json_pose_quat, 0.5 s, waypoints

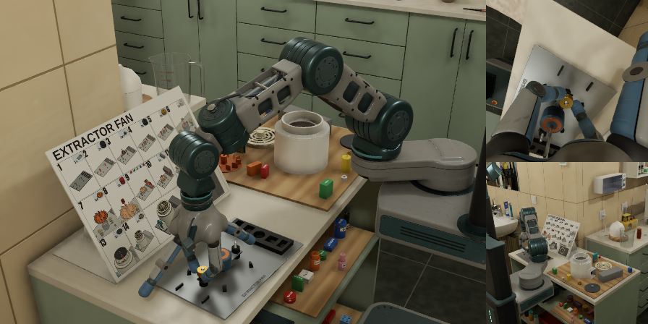R 388 528 46, 0 -1 -100, 94 -34 0, 18, tips 0 -15 156, 129 0 133, 0 22 159, -125 0 136. Base. Camera -175 1287 797, 46 -75 -47, -86 -51 -1
{"arm": {"position": [0.388, 0.528, 0.046], "rotation": [0.001, 0.819, 0.574, -0.003], "gripper": 0.018, "thumb": [0.000, -0.015, 0.156], "index": [0.129, 0.000, 0.133], "middle": [0.000, 0.022, 0.159], "ring": [-0.125, 0.000, 0.136]}, "base": [0.000, 0.000, 0.000]}

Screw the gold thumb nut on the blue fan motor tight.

{"arm": {"position": [0.391, 0.526, 0.046], "rotation": [0.002, 0.934, 0.357, -0.005], "gripper": 0.002, "thumb": [0.000, -0.004, 0.150], "middle": [0.000, 0.010, 0.154], "ring": [-0.126, 0.000, 0.136]}}
